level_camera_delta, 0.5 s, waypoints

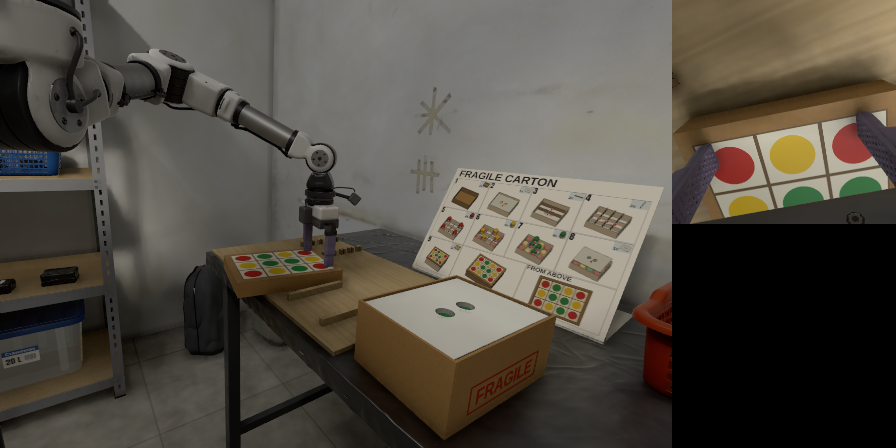R -30 249 770, 0 100 0, 46 0 -89, 110. Base. Camera 302, 1 22 98, 100 -6 0

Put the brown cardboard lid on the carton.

R500480499500499500460
